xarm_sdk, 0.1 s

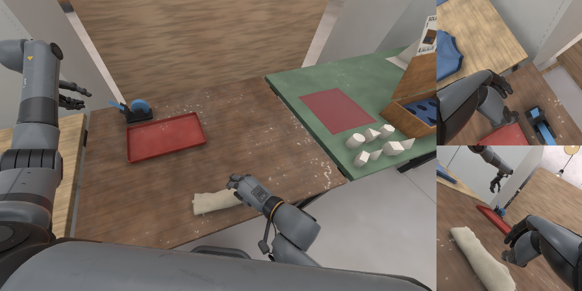R 338 -25 84, 36 38 -85, 59 62 52, 14, tips 17 31 124, 25 63 124, 6 62 125, -13 40 66. L 613 591 187, 45 -47 -76, 28 -74 62, 40, tips 17 -18 123, 26 -75 124, 6 -76 124, -13 -40 67. Base. Head 6 54. Camera 123 7 633, 58 6 -81, 10 -100 0
right.set_servo_cartesian([337.9, -25.5, 83.8, 148.6, -0.2, 136.4])
right.set_gripper_position(128)
right.move_thumb(17.0, 31.5, 123.7)
right.move_index(24.9, 62.6, 124.5)
right.move_middle(5.6, 62.3, 124.7)
right.move_ring(-13.1, 40.4, 66.5)
left.set_servo_cartesian([612.9, 591.0, 187.0, 141.0, -11.8, 29.8])
left.set_gripper_position(358)
left.move_thumb(16.8, -18.3, 123.1)
left.move_index(26.1, -75.0, 124.3)
left.move_middle(5.6, -75.5, 124.1)
left.move_ring(-13.1, -40.3, 66.7)
base.move(0.0, 0.0, 0.0)
head.move(5.6, 54.5)

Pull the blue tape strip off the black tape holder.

right.set_servo_cartesian([326.3, -25.7, 83.7, 148.6, -0.2, 136.4])
right.set_gripper_position(131)
right.move_thumb(16.8, 30.8, 123.8)
right.move_index(24.6, 62.7, 124.5)
right.move_middle(5.6, 62.5, 125.0)
right.move_ring(-13.5, 40.5, 65.7)
left.set_servo_cartesian([612.7, 591.1, 187.0, 141.0, -11.8, 29.8])
left.move_thumb(16.9, -18.3, 123.1)
left.move_index(26.0, -75.1, 124.2)
left.move_middle(5.6, -75.6, 124.1)
left.move_ring(-13.2, -40.7, 67.2)
base.move(10.5, 0.0, 0.0)
